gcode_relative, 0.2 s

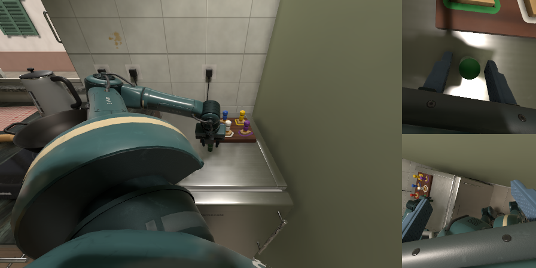R 187 -237 580, 60 31 -74, -2 -92 -40, 110. L 349 473 36, 21 27 -94, 79 -61 1, 46. Base. Head 60 38. Camera 72 75 469, 39 68 -62, 87 -50 0

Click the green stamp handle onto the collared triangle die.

T2 G91 G1 X0.0 Y0.0 Z-0.6 A0.4 B-0.2 C0.0 S6.0
